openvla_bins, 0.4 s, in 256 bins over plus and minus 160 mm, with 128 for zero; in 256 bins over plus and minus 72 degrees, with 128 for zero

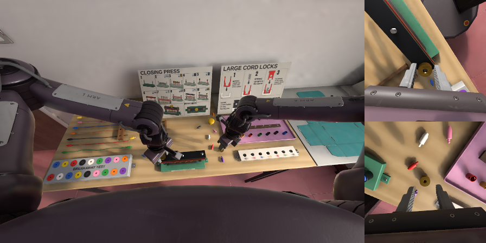R 220 123 660, 0 56 83, 77 -53 35, 44. L -90 157 570, 1 56 83, -60 67 -44, 36. Base. Head -2 56. Camera 689, 0 -55 -83

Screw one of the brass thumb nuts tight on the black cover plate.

128 128 128 128 128 128 101 128 128 128 128 79 54 82 128 128 128 128 128
